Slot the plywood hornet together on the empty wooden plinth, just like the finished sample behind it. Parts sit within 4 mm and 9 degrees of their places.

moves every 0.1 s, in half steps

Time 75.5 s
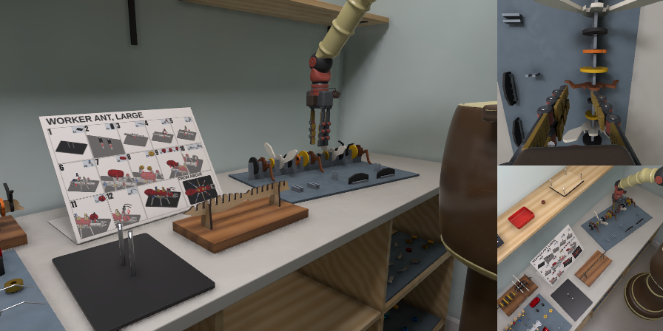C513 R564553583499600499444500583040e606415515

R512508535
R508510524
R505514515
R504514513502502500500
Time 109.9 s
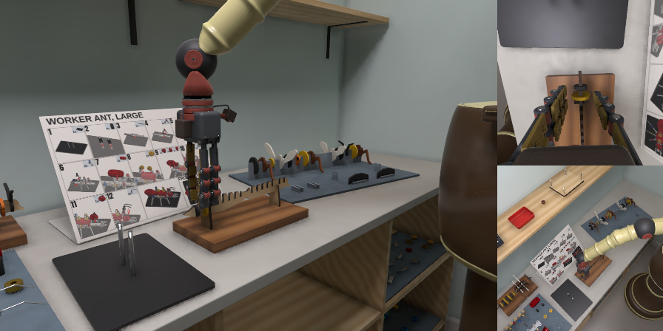C513 R474559436499600500431499572046e558424437

R507436518500502500500
R515450541
R522468565500504498500
R533490584500504498500
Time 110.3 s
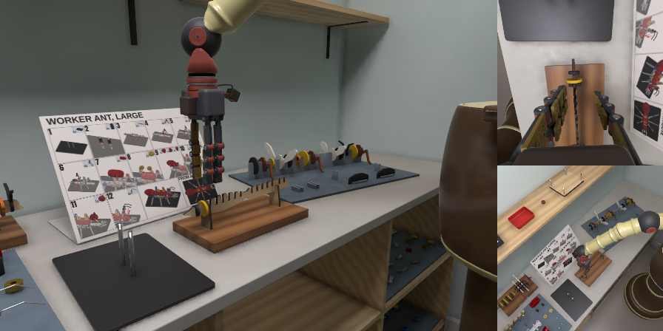C513 R476548444499600500432499573046e562416441

R536498590500504500500
R542504591500504500500
R540500591500504500500
R540500593502504498500
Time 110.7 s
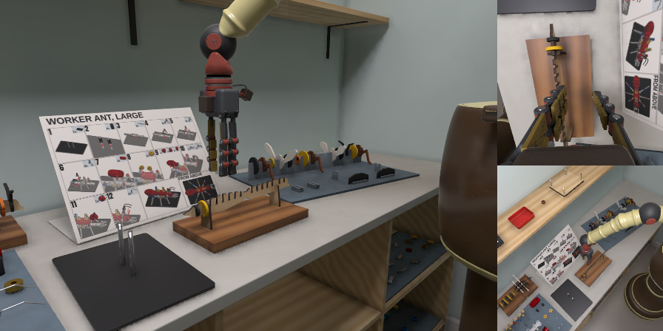C513 R483549463498600499434500575046e565413451

R539498595502506498500
R541500595
R541500597500504500500
R538500599502504500500
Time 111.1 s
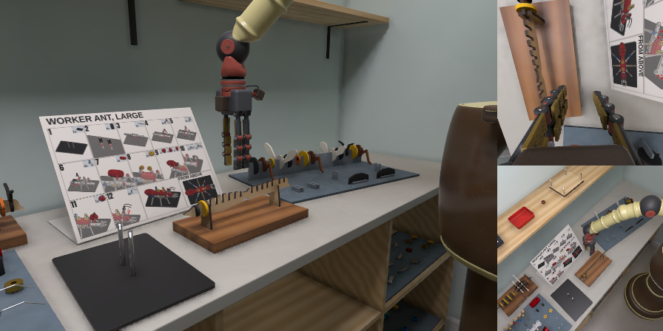C513 R491550483499600499437500577046e569412462

R538500601502506500500
R537502598
R535502598502504500500
R535500596502504500500
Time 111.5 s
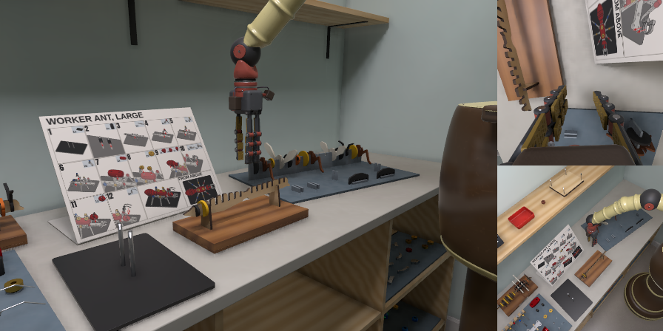C513 R498551504499600499439500579046e572413473

R537498594502504500500
R540498593500506500500
R542498591
R540498593502504500500
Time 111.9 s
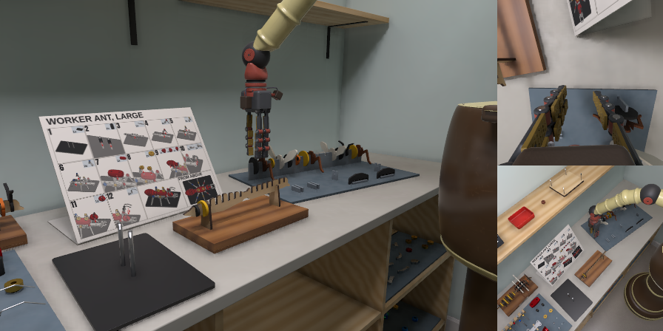C513 R506551524499600499442500581046e576414483

R537500594502504500500
R533504598502506498500
R530508599
R529506593502504500500
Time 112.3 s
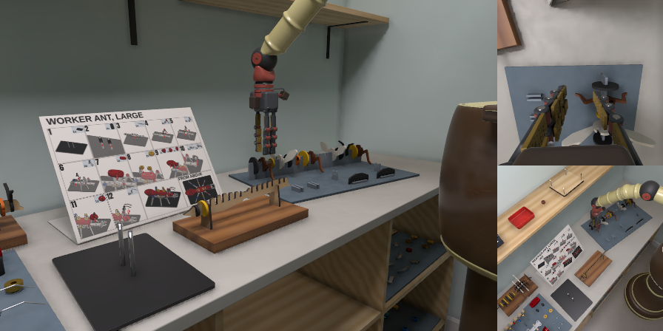C513 R512553544499600499444500583046e579419494

R529502583502504500500
R524500557
R516502534502502500500
R511508518
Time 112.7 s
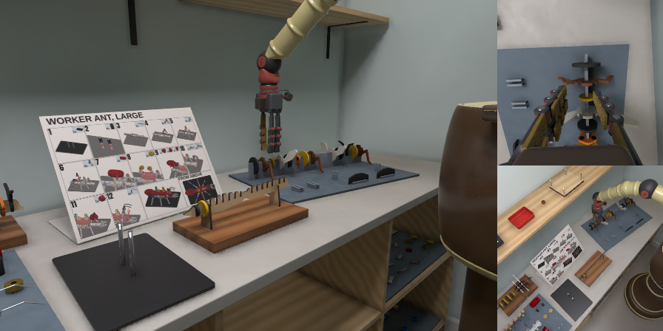C513 R517554558499600499446500584046e581423501

R509510516
R507512516
R506514513
R507512507
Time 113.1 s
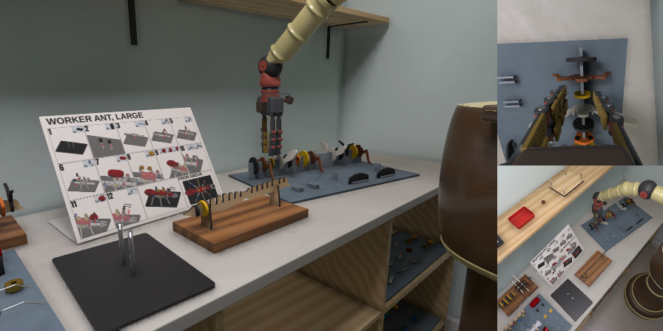C513 R518558561499600500446500584046e581426503

R505506505
R504502503
R502502500
R502498500
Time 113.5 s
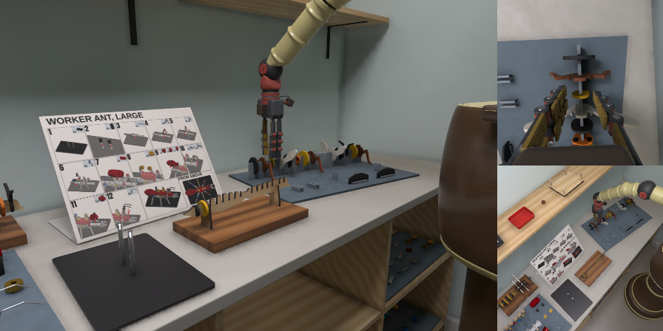C513 R518559562499600500446500584046e581428504

hold
hold
hold
R502498498
R502502498
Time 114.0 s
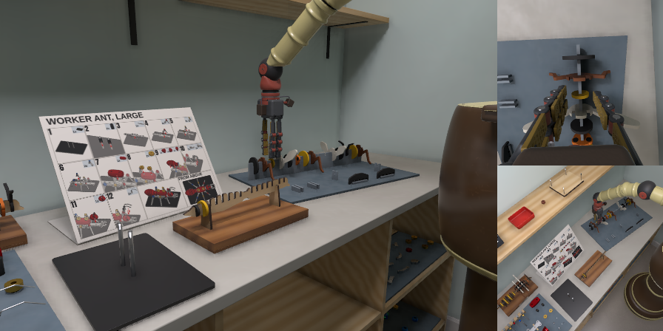C513 R518560562499600500446499584046e581428504

R502506498
R502506498
R502506498
R504506499
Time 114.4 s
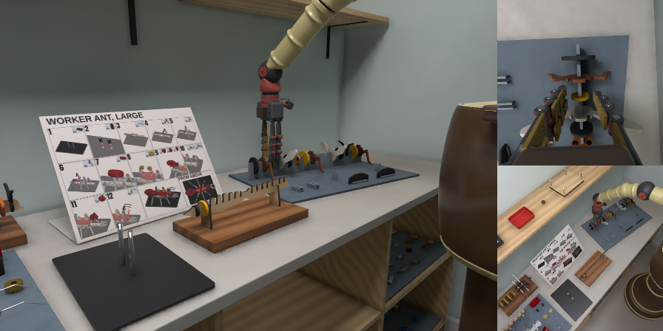C513 R518562562499600500446500584046e581429504

R504506499
R504506499
R502508498
R502510498
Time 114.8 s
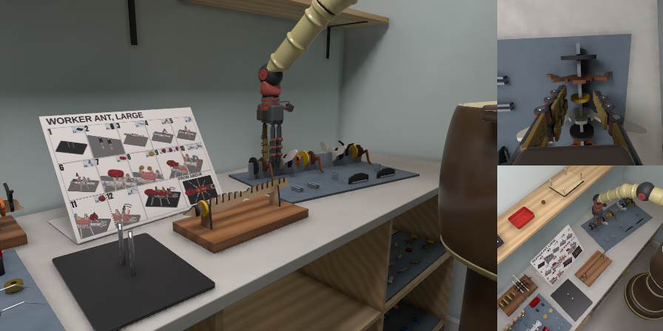C513 R518564562499600500446500584046e580431505

R502508498
R502506498
R503506496
R503508496
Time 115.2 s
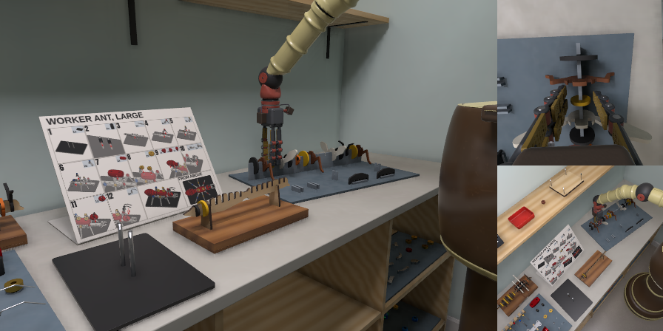C513 R518567562499600500446500584046e580432505

R502508498
R502506498
R502504498
hold
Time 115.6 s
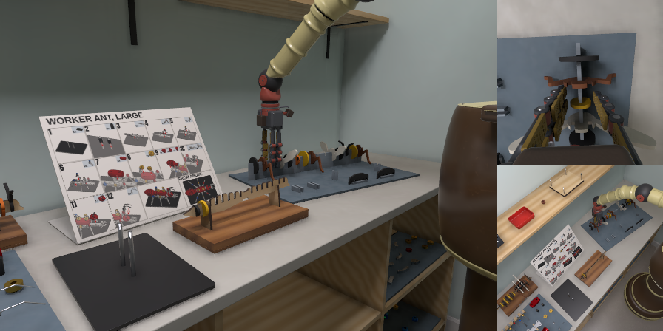C513 R518569562499600500446500584046e579434505

hold
hold
R504496499500500502484
Re500526502
hold
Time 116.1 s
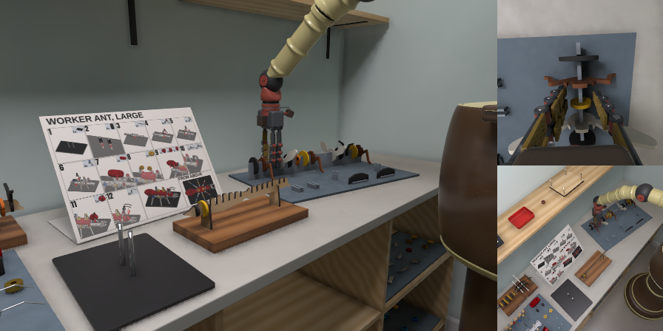C513 R518569562498600500446499584046e580434505

hold
hold
hold
hold
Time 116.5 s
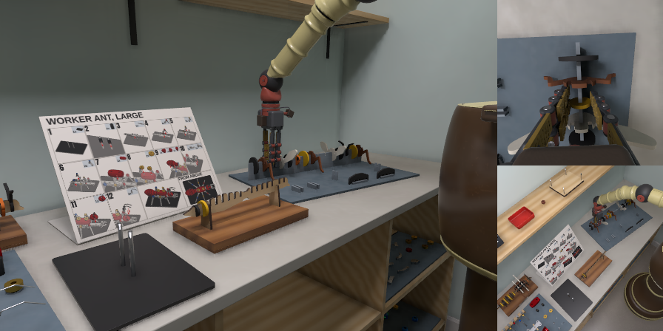C513 R518569562498600500446499584034e580435505

hold
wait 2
R504486499
R507476497
R507462497
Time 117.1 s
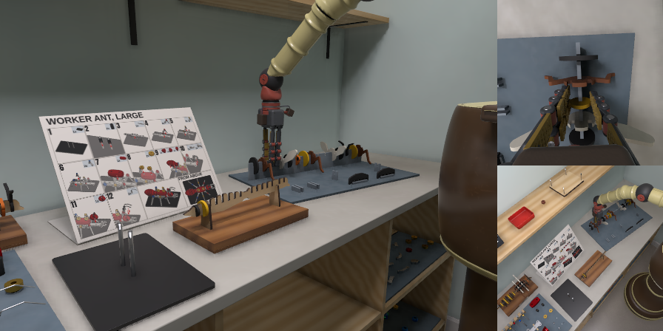C513 R518567562498600500446499584034e581433505

R509454498
R507448497
R505444495
R500446492
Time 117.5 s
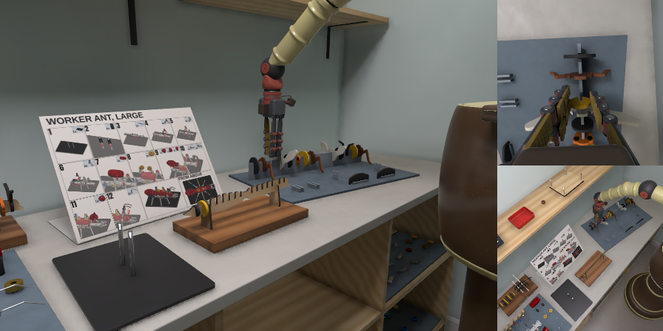C513 R519557562498600500446499584034e583426503

R497450485
R491458470
R489466449500498498500
R483478426500496498500
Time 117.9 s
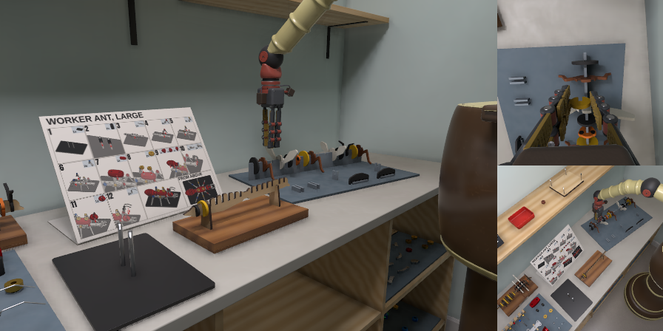C513 R517549556498600500446499584034e583419499

R479490407500494500500
R480498399
R485500397498496500500
R484498399498494500500
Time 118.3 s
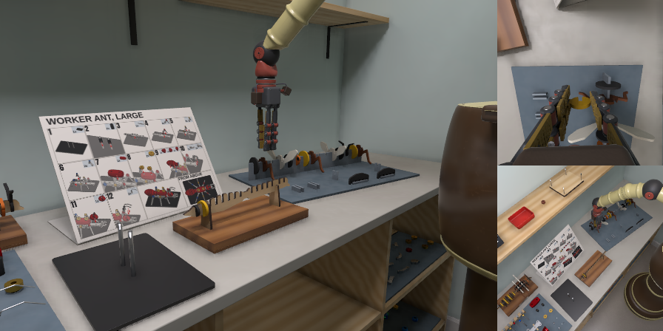C513 R512549536499600501443499582034e580413488

R482494399498494502500
R480494399498494502500
R478496398
R478498398498496500500
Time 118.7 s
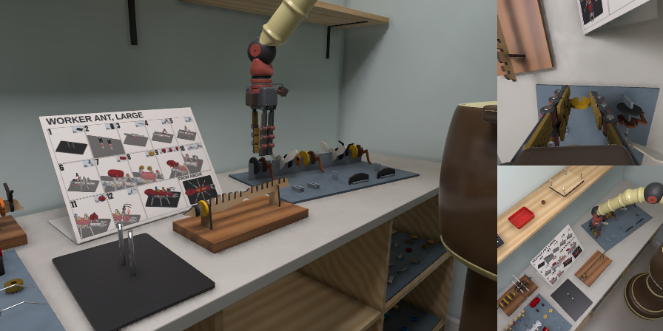C513 R508549515498600500440499580034e578409478

R478496398500494500500
R480492401500494500500
R482492401498494500500
R482496401
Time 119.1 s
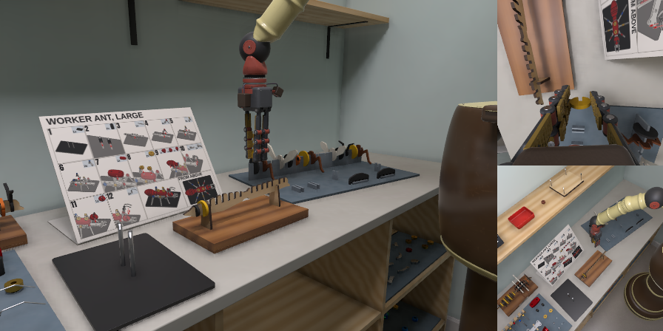C513 R503548494499600500437499578034e576407467

R478498400498496502500
R479498396500494502500
R481496395500494500500
R485498397498494500500
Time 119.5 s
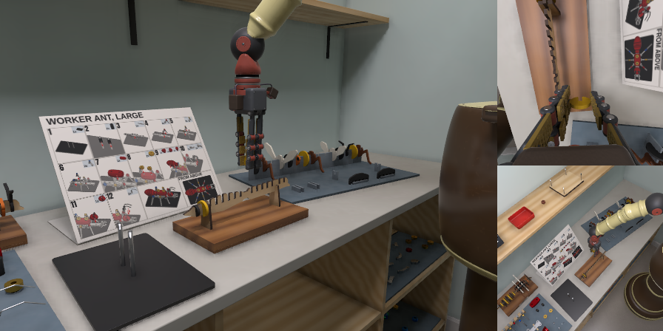C513 R498548473499600501434499575034e573406456

R485504406
R489508429498496502500
R491510451
R494512468
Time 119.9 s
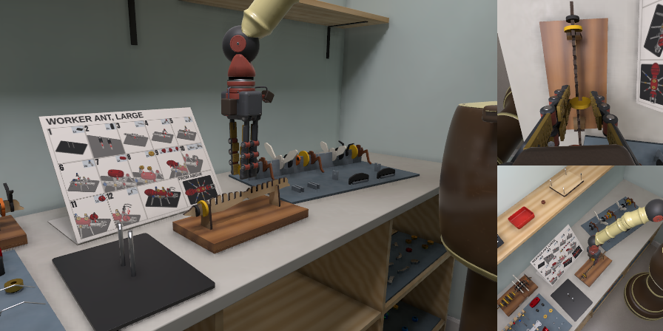C513 R495550458499600500432499574034e571407448

R494514479
R495516485
R498514489
R499512494
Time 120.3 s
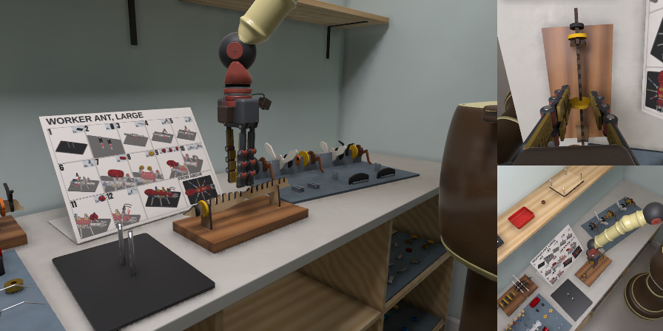C513 R494554454499600499432500574034e568410446

R501508496
R500506498
R500502498
hold
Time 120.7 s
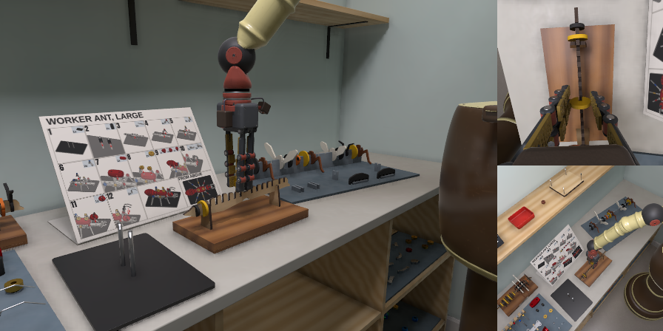C513 R493557454499600499432500574034e567412446

hold
hold
hold
R502498500500498500500
R502500500
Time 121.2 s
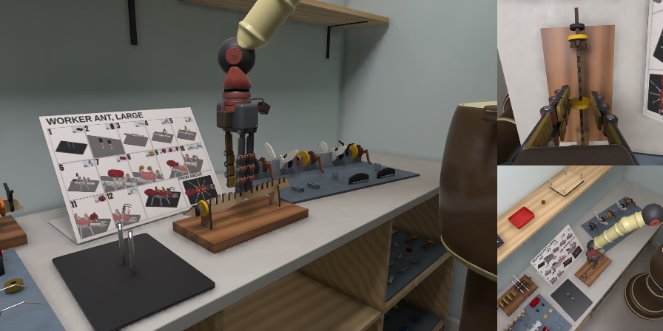C513 R493557454499600499432500573034e567412446

R504500501
R504500501
R504502499
R502504498
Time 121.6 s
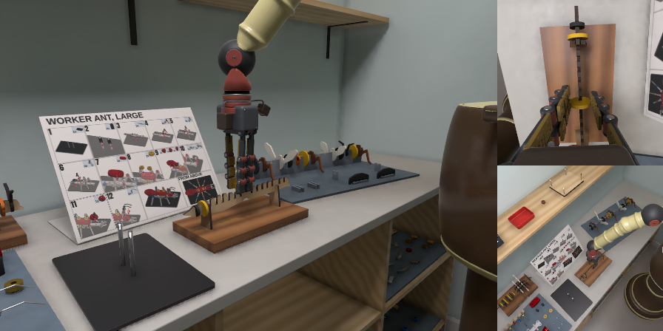C513 R493558454499600499432500573034e567413447

R502506498
R502504500
R502504500
R502504500
